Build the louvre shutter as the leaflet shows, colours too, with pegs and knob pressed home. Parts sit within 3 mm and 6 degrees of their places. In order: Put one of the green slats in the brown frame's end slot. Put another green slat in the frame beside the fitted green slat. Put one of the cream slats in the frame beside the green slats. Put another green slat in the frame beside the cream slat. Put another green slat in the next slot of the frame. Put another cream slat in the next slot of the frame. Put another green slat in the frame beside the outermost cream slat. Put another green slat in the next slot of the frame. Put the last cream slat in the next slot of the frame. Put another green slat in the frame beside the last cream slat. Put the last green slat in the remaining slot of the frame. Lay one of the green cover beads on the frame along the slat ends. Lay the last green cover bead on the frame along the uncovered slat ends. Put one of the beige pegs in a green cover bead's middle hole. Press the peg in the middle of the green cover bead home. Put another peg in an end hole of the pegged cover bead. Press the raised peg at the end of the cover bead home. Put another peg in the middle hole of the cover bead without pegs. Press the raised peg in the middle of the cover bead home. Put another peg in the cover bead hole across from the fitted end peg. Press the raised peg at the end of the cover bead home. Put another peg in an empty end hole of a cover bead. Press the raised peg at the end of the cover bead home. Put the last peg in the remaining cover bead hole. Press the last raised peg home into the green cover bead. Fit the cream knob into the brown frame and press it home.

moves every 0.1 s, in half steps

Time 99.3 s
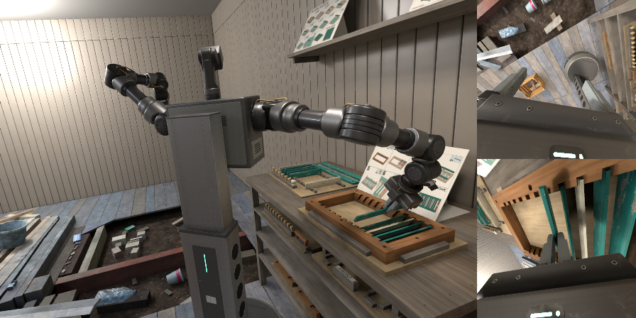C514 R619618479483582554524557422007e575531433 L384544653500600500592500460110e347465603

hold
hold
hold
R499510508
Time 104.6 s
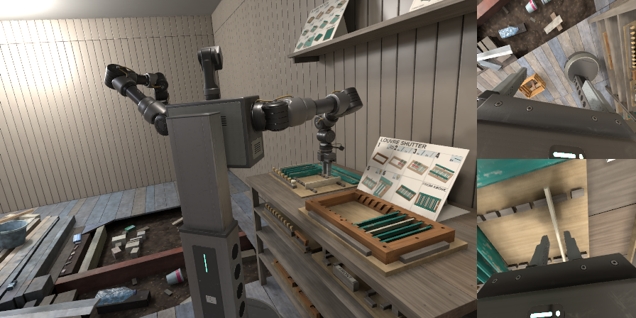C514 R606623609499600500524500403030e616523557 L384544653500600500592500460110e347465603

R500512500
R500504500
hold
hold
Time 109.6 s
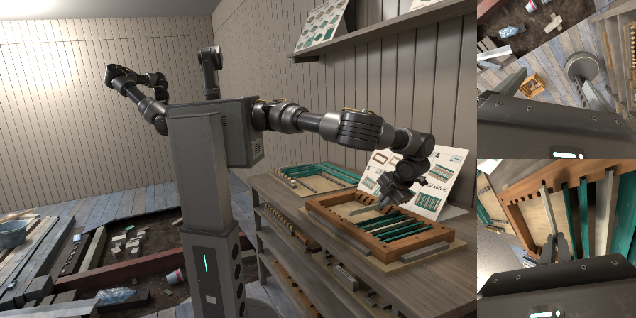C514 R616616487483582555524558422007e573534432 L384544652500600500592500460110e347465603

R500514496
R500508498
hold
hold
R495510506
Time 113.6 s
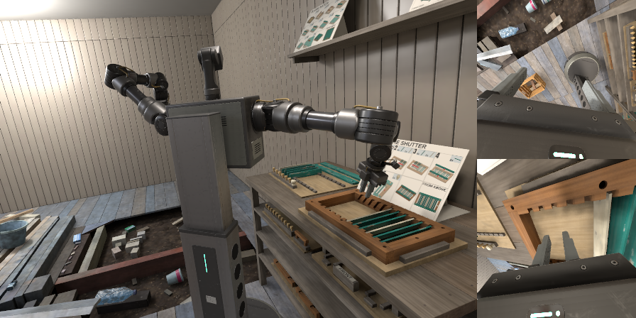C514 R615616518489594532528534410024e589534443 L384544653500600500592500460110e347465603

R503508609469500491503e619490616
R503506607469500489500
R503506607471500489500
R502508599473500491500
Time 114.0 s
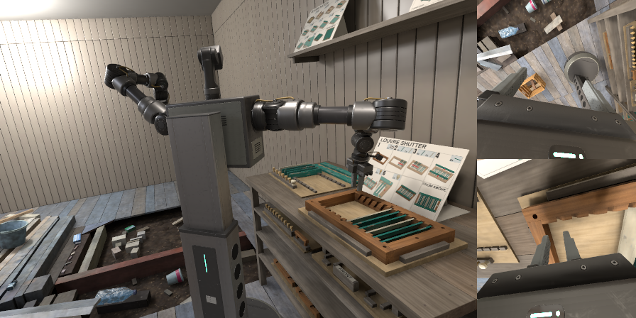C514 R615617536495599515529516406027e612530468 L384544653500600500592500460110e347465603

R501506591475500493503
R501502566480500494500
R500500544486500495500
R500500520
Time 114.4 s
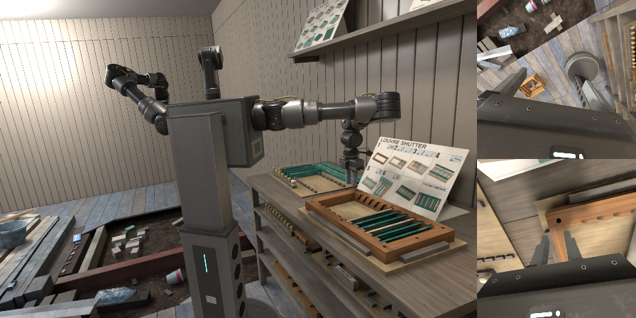C514 R616618551500600500530500404030e622527493 L384544653500600500592500460110e347465603

R499500506498500500500
hold
hold
hold
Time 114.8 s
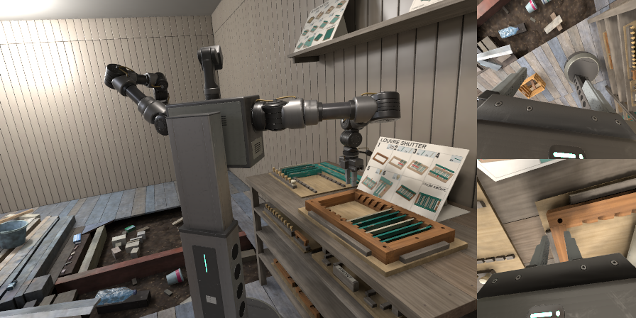C514 R616618551500600500530500404030e623527495 L384544652500600500592500460110e347465603

B500500502
B500500509
B500500521
R500500502 B500500534
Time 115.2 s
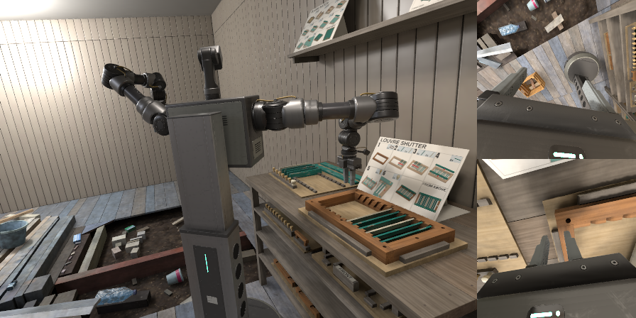C514 R615618557500600500533500406030e623527500 L380544649500600500593500464110e345465600

L496500500 B500500546
R498498504 B500500556
L496502500 B500500564
L498500498 B500500571
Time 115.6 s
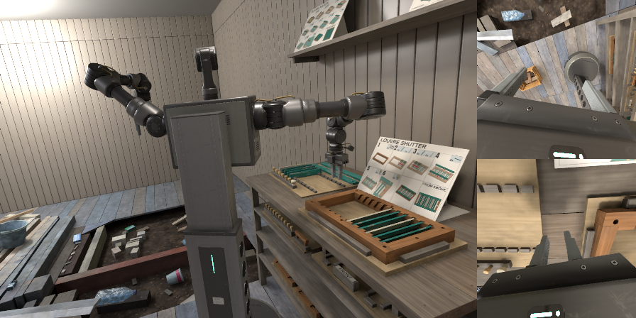C514 R609618578500600500546500411030e626527525 L363544636500600500597500477110e335465581

R500500500 L498500498 B500500577
B500500580
B500500581
R498500500 B500500579
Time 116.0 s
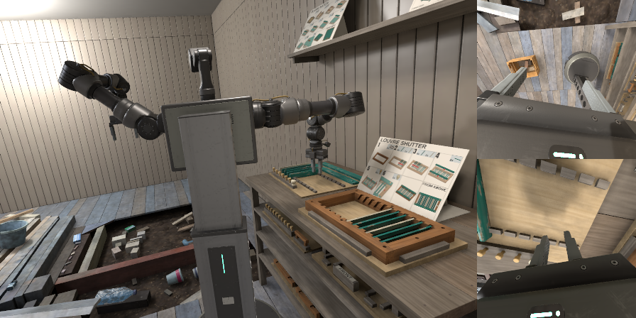C514 R593618610500600500565500424030e622527562 L340544610500600500600500500110e326465549

L500500498 B500500575
B500500569
B500500562
R502500498 B500500552
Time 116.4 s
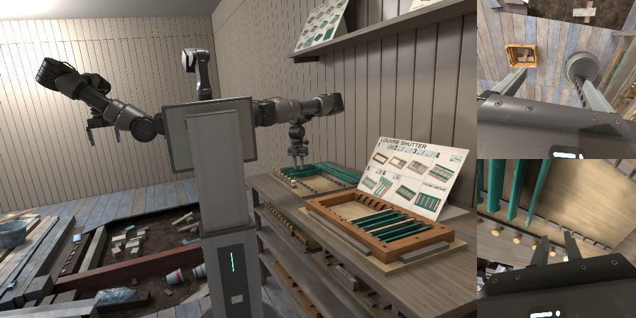C514 R571618637500600500581500441030e611527594 L325544580500600500597500522110e324465521

L502500502 B500500543
B500500531
R502500500 B500500518
L502498502 B502500506
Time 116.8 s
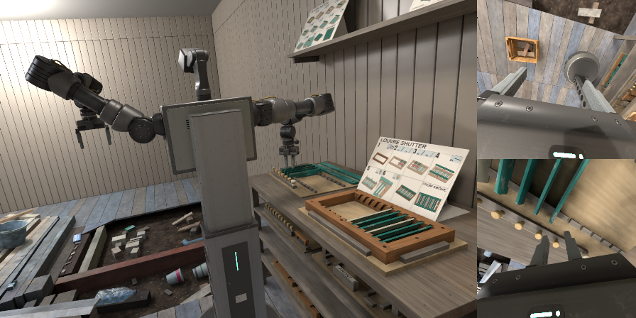C514 R562618645500600500585500447030e604527608 L321544569500600500595500530110e325465507

R504500498 B510500500
L502498504 B523500499
B536500500
B548500500
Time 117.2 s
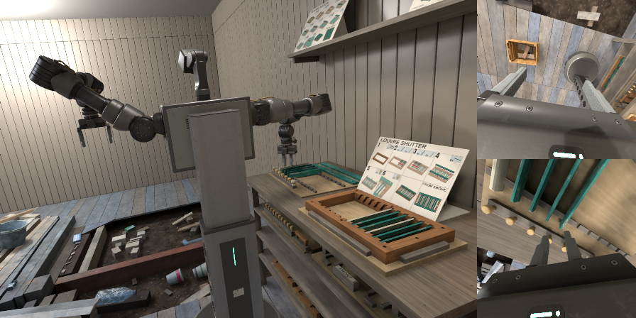C514 R560618654499600500585501447030e602527615 L318544579500600501595500530110e323465516

B557500500
B563500500
B565500501
B563500501
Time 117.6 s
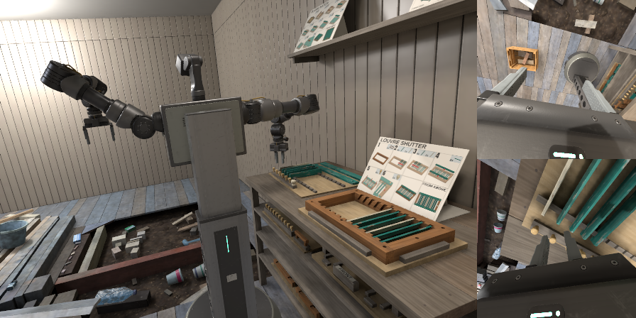C514 R551618680500600500585500447030e594527640 L310544605500600500595500530110e315465540

B558500501
B552500501
B541500501
B529500500
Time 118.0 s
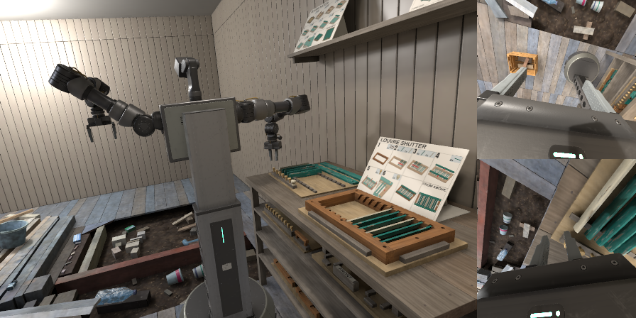C514 R544618700500600499585500448030e587527661 L303545625500600500595500530110e308465560

B514500500
B504500497
B499500490
B499500480
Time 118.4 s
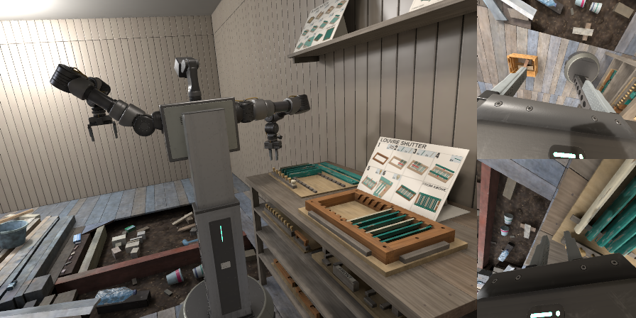C514 R546618699500600500584500446030e587527663 L304544627500600500596500529110e307465565

R502502500 L502502504 B500500470
B500500460
B500500452
R502500498 L502498500 B500500445
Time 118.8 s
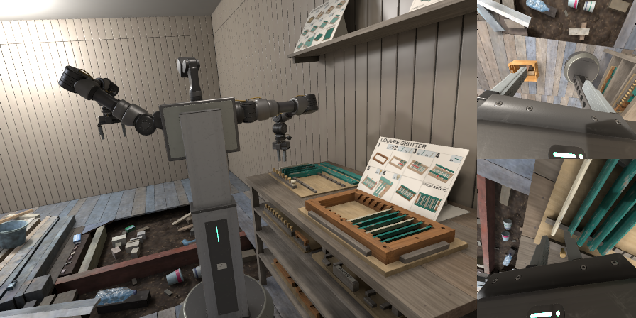C514 R557618689500600500578500438030e595527647 L309545643500600500598500519110e306465580

B500500438
B500500431
R500500500 B500500426
R500500500 B500500421
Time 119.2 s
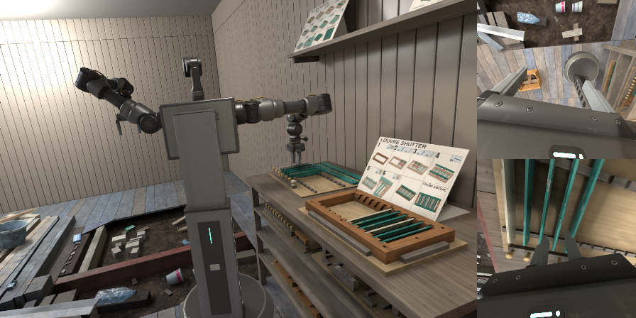C514 R578618661500600500563500422030e604527617 L326544672500600500600500496110e308465608

L502500502 B500500419
B500500418
B500500415
B500500415
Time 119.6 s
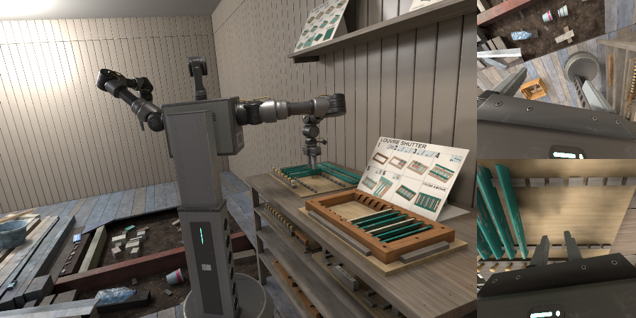C514 R593618627500600500542500409030e608527578 L351544698500600500596500473110e318465640

R500500500 B500500415
B500500419
B500500422
B500500427
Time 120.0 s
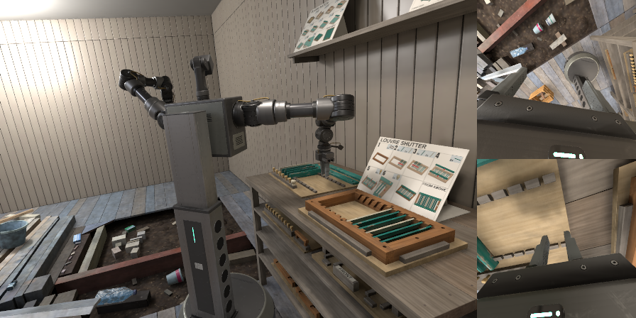C514 R600618591500600500520500402030e602527539 L380544717500600500587500451110e335465669

B500500433
B500500439
L498500500 B500500446
B500500453
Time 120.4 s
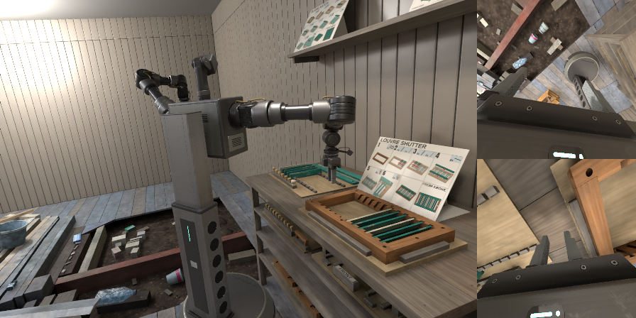C514 R599618564500600500502500400030e591527511 L404544726500600500577500437110e353465687

R500500502 L498500500 B500500463
B500500472
L496500500 B500500481
R500498502 B500500491
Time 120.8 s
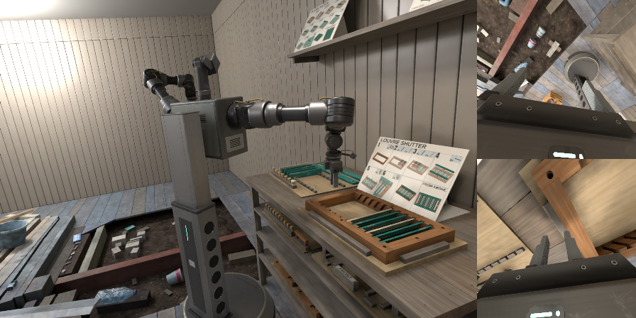C514 R597618553500600500495500400030e584527499 L415544729500600500572500431110e362465695

R500498504 L496500500
hold
hold
hold
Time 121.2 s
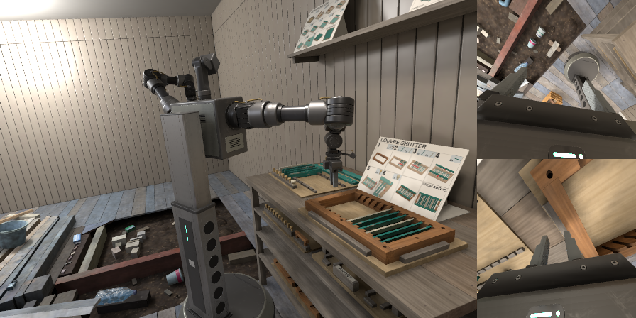C514 R597618553500600500495500400030e584527499 L415544729500600500572500431110e362465695

R500500522500498500500
R499500548
R498500584500494500500
R497500606500494500500
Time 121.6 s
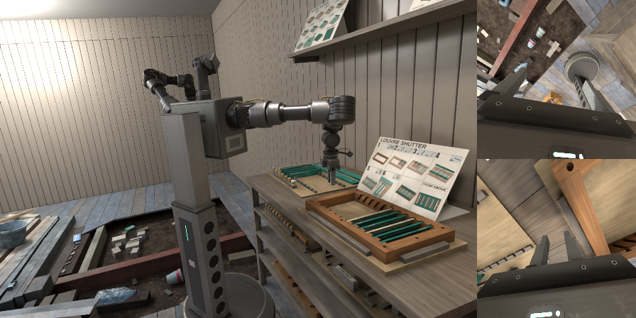C514 R597618564500600500497500400030e589526507 L415544728500600500572500431110e362465695

R498500620500492500500
R498500620500490500500
R496500620500490500500
R496498620500488500500e528492623
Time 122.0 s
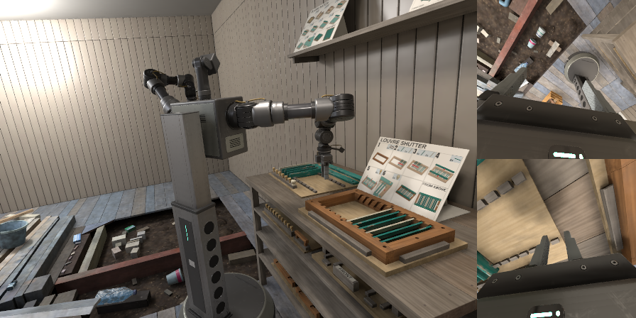C514 R596618588500600500503500400030e597526529 L415544729500600500572500431110e362465695

R496498622500488500500e522492625
R498498622500488500500e510496624
R498500622502488500500e502498617
R498500622502488500500
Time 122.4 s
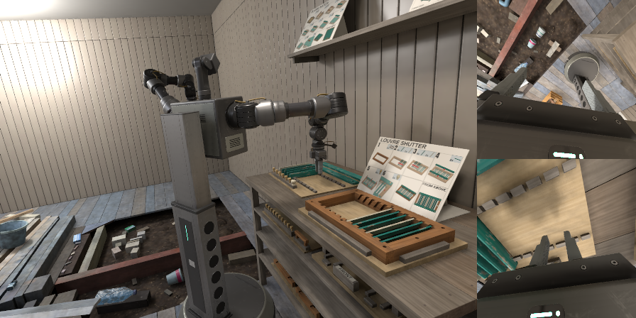C514 R595618612499600500512500401030e600525554 L415544729500600500572500431110e362465695

R496500620500488498500
R496498622500488498500
R496500620500488500500
R498500622500490500500
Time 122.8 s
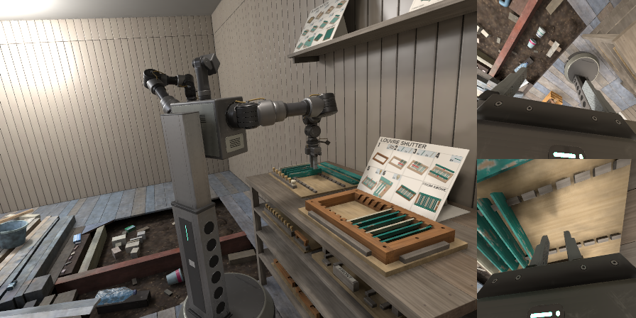C514 R594618635499600499520500402030e596525576 L415544729500600500572500431110e362465695

R496504620500492500500
R497508614502492498500
R497518588502494498500
R500528562
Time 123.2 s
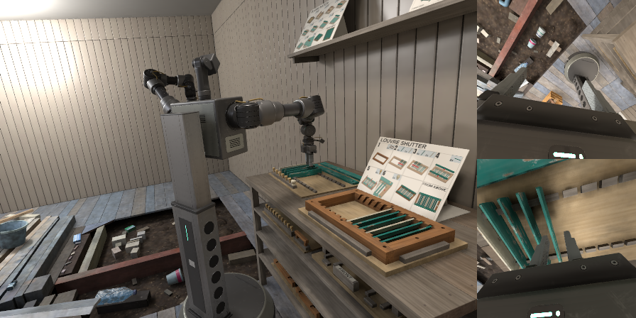C514 R594621655500600500524500403030e587528598 L415544729500600500572500431110e362465695

R501530532
R501526514
R502514502
R500510498
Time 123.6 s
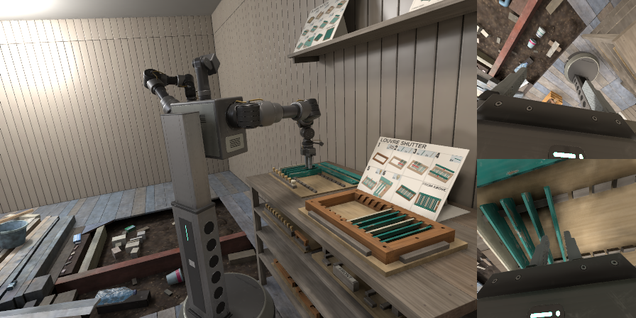C514 R594625658500600500524500403030e584531603 L415544729500600500572500431110e362465695

hold
hold
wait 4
R502498498
hold
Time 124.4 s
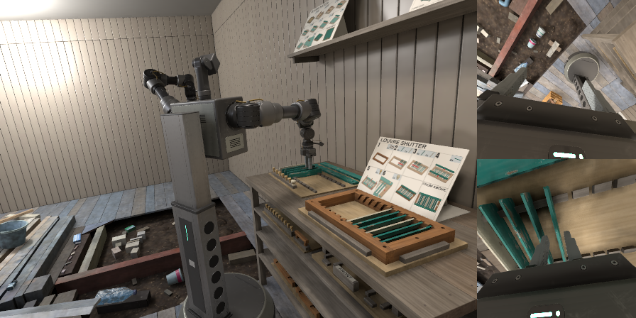C514 R594625658500600500524500403030e584532603 L415544729500600500572500431110e362465695

hold
hold
R500518500
R500536500
R498542498
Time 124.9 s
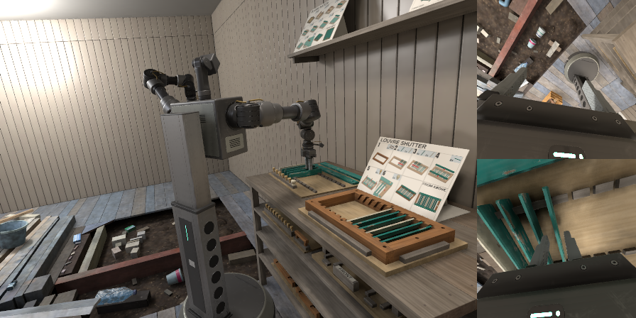C514 R594628658500600500524500403030e584534603 L415544729500600500572500431110e362465695

R500532500500498500500
R500520498
R500508500500500500500
hold
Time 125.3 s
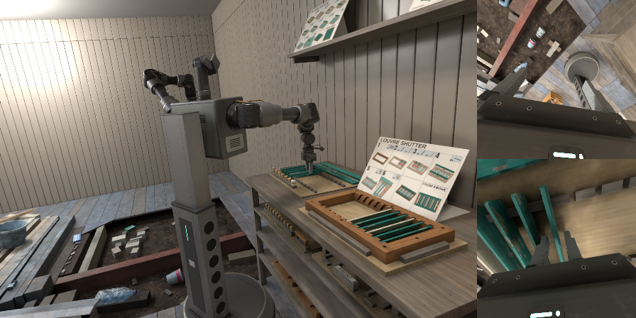C514 R594633658500600500525500403030e583537604 L415544729500600500572500431110e362465695

R500498500500500500470
hold
R500500500
hold
